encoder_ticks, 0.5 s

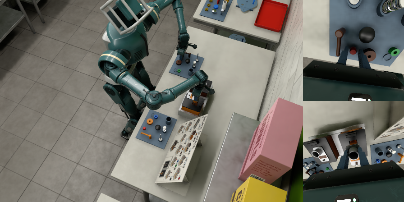R joints 87 21 -88 78 -93 91 57, 526 -82 199, 0 0 -100, 1 -100 0, 28. L joints 56 77 -94 125 -120 65 56, 291 315 28, 0 0 -100, 0 -100 0, 30. Torso joints 446. Base. Camera 664 -1018 1679, -22 46 -86, 91 41 -2
3034,2289,1052,2940,987,3079,2693,28,2690,2920,974,3472,685,2793,2680,30,446,0,0,2048

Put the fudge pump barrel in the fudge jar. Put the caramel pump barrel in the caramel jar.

3021,2289,1045,2941,977,3066,2695,0,2690,2921,973,3473,684,2793,2681,30,446,0,0,2048
